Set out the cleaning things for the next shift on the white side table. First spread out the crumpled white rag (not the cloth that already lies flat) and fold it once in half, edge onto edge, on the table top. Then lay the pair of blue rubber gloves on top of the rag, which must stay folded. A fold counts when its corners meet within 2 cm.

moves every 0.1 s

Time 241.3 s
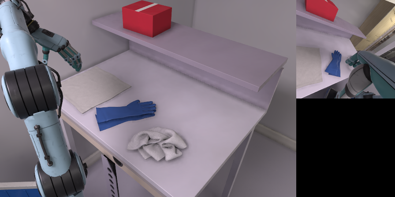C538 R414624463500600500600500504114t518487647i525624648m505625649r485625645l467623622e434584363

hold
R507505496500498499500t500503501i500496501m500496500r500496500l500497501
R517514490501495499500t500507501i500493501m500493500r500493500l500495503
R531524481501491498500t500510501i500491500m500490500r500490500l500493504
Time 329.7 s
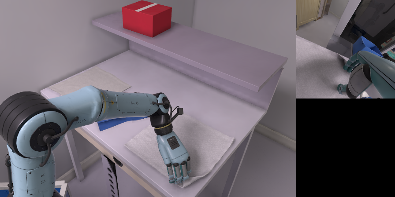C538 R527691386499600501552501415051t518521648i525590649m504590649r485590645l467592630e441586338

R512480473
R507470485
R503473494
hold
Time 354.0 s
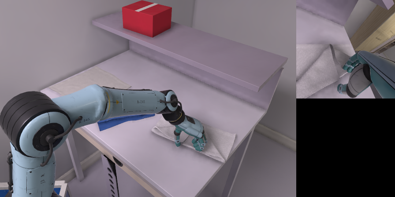C538 R542689419494600499599506514050t518522648i525589649m505590649r485591645l467593630e443588340

R547501507
R547501506
R547501506
R547500506
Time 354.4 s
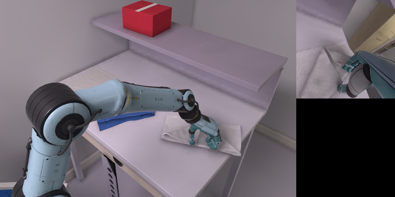C538 R557689421494600499599506514050t518522648i525589649m505590649r485591645l467593630e452588348

R547500506
R547500506i500501500
R545498506
R534483505
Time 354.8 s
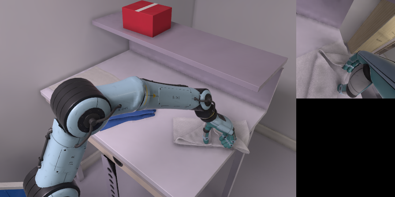C538 R572689422494600499599506514050t518521648i525589649m505590649r485591645l467593630e463589355

R520469502501499499500
R500468496501492499500
R483476490501485500500
R471486485500479500500
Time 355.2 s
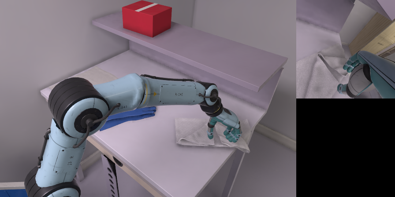C538 R572680421494600499597506523050t518522648i525590649m505590649r485591645l467593630e462588353

R466491483500476500500
R464493482500475500500
R464494482500474500500
R466495484500474500500
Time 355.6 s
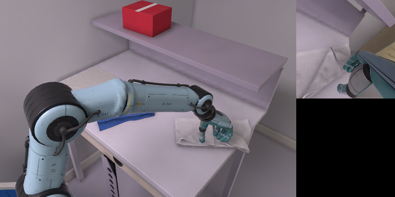C538 R560678416495600497587505548050t518521648i525590649m505590649r485591645l467593630e452586346

R469495485500474500500
R471496487500474501500
R472497489501474501500
R472499491501474501500
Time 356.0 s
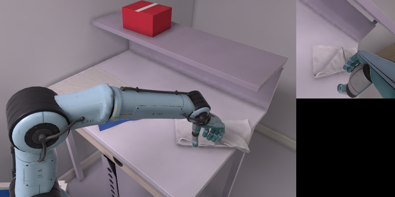C538 R551677412496600496570505571050t518521648i525590649m505590649r485591645l467593630e444586341

R472500493501474501500
R473501494500474501500
R474501495500474501500
R476502496500474501500
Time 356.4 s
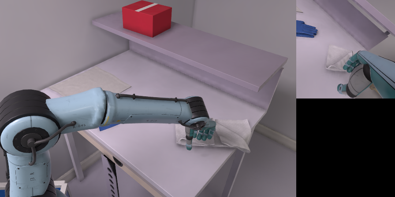C538 R543677410498600495548505588050t518521648i525590649m505590649r485591645l467593630e440586339

R476502496500474501500
R476502497500474501500
R476502496500474501500
R475505496500474501500
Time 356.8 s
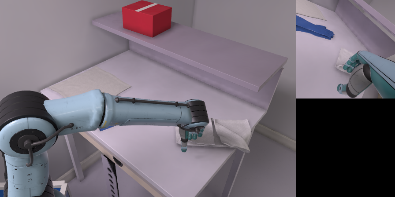C538 R536678409500600494521505598050t518521648i525590649m505590649r485591645l467593630e439587339

R473509495500475501500
R475516494500480501500
R479520494500486501500
R487517495
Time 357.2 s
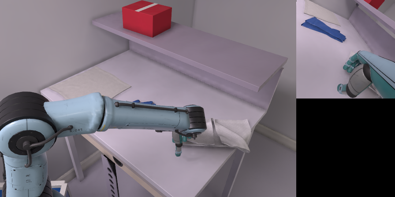C538 R528682407501600494501506600050t518521648i525590649m505590649r485591645l467593630e438587339

R493510497500496501500
hold
hold
hold
hold
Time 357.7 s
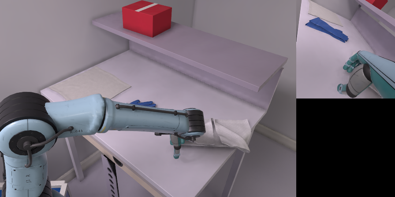C538 R527684407500600495498505600050t518521648i525590649m505590649r485591645l467593630e439588339

R509490504
R520482508501501500500
R536480516503502500500
R548485523506503500500
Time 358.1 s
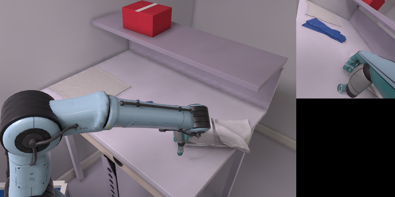C538 R532680409500600495499505600050t518521648i525590649m505590649r485591645l467593630e442587340

R556493528508503500500
R560498530510504500500
R562500531511504499500
R563502531511504499500
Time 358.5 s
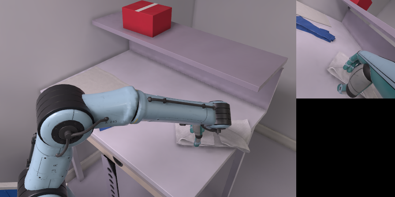C538 R550678418499600505503495600050t518521648i525590649m505590649r485591645l467593630e458588347

R562507531511504499500
R558514529509504499500
R548524524507503499500
R535532517
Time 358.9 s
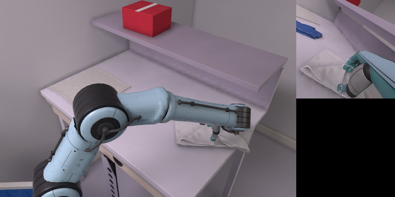C538 R569681428500599514506486599050t518521648i525590649m505590649r485591645l467593630e475592353

R520533510
R510527505
R503517502
R501509500
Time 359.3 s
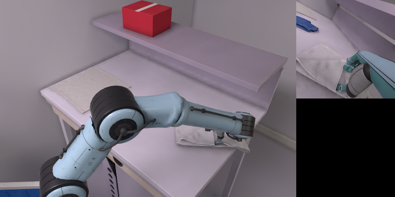C538 R574690430501599516507484598050t518522648i525590649m505590649r485591645l467593630e482596356

hold
hold
hold
R489502496500505500500t500500499
R478502492501510500500
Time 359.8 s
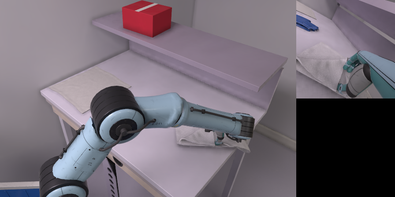C538 R574691430501599516508484598049t518523648i525590649m505590649r485591645l467593630e482595355

R468502489501514500500
R464502487501516500500t500498500
R463501487500517500500t501497501
R463501488500517500500
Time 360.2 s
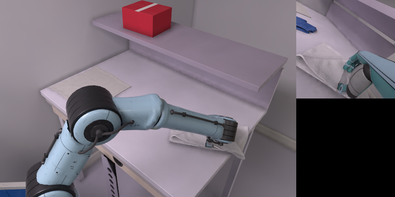C538 R564691426504599516524483596048t517524647i525590649m505590649r485591645l467593630e468592351

R462501489500517500500
R462502491500517500500t502497501
R461501494500517500500
R461502497500518500500t502496501
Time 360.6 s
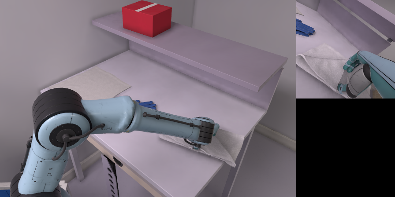C538 R552691424507599515541483590049t517523648i525590649m505590649r485591645l467593630e452590345

R460502500500518500500
R461502502500518500500
R462502503500517500500
R466502503500515500500
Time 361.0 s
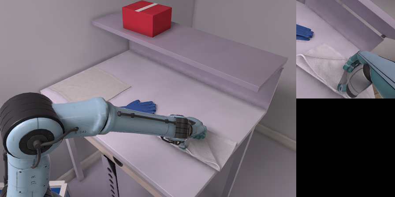C538 R540691424510599513558484580050t517522648i525590649m505590649r485591645l467593630e440588338

R476502503501510500500t503496500
R486501502501506500500
hold
hold
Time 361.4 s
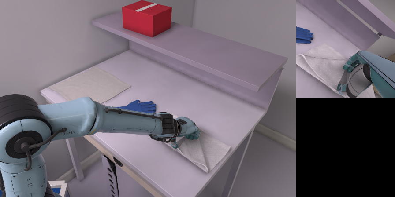C538 R535691424511599513565483574050t518521648i525590649m505590649r485591645l467593630e436586335

R499502501
hold
R500501501t501499500i500498500m500498500r500498500l500499500
R499497501499503501500t500504500i500495500m500495500r500495500l500496500
R499493501499506501500i500495500m500495500r500495500
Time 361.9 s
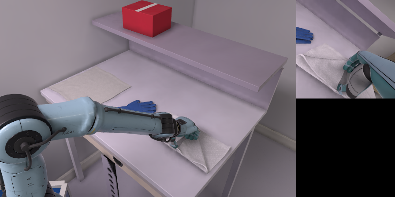C538 R534691424511599512566484574048t518522648i525588649m505588649r485589645l467591630e436586335

R499489502499509501500t500504500i500495500m500495500r500495500l500496500
R500486501500510500500t500504500l500496500
R500488501500510501500
R501490501500511501500i500498500m500499500r500497500l500496500
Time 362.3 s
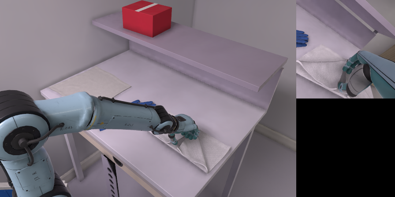C538 R534687424511599511573485567038t518527648i525583649m505583649r485584645l467586630e435583334

R501493501499512501500t500499500i500499500l500498500
R501494500499513501500t499500500i500499500r500499500
R501494499499517501500t500501500i500501500r500502500l500501500
R502493497500520501500
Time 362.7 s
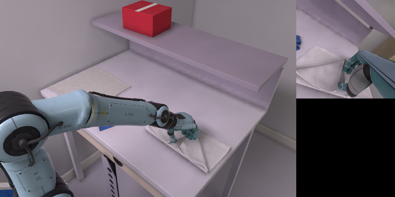C538 R534686424510599508582487556037t518527648i525582649m505582649r485582645l467584630e435583333

R503493496500523501500m500501500
R504494495499524501500
R504495494499524501500
R504496493499524501500
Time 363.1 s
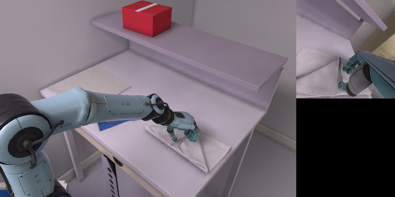C538 R535684423510599505593489534037t518528648i525583649m505583649r485584645l467585630e436583332

R504498493499524502500
R503499494500524502500
R503500494499524502500
R502500495499524502500
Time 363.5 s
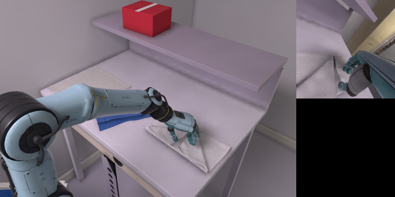C538 R536683420509600503599491509037t518528648i525583649m505583649r485584645l467585630e439583335

R502500494499524502500
R502500495499523502500
R502500495499523502500
R502501495499523502500
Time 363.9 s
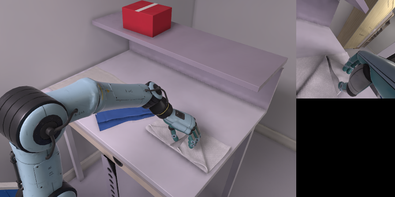C538 R537683418507600500598493483037t518528648i525583649m505583649r485584645l467585630e443583339

R502502495500524502500
R502503496500524503500
R502505497500524503500
R501506499500522503500
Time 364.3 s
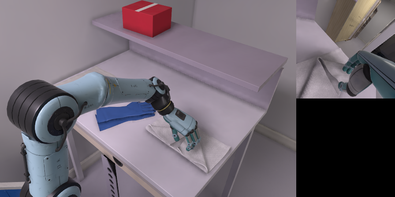C538 R537684417505600499591495458037t518528648i525583649m505583649r485584645l467585630e447583345

R500506499500516502500
hold
hold
hold
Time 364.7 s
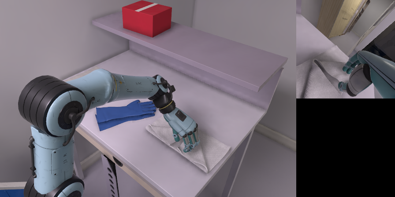C538 R537685417503600499584497446037t518528648i525583649m505583649r485584645l467585630e450583349

hold
R501505500
R501510499499501500500
R501515499
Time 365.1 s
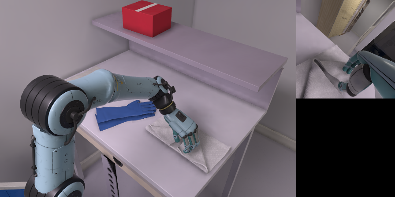C538 R537687416503600498584497446037t518528648i525583649m505583649r485584645l467585630e451584350

R500515498
R500511499
hold
hold
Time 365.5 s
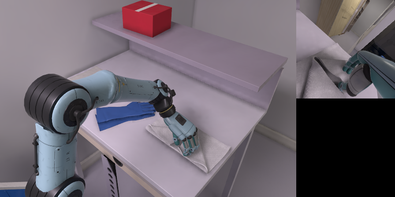C538 R537690416503600498584496445037t518528648i525583649m505583649r485584645l467585630e452584352

hold
hold
R501500499t500503500i500496500m500496500r500496500l500496500e501497502
R502500498t500505500i500495500m500495500r500495500l500495500
R503500498i500494500m500495500r500495500l501495500
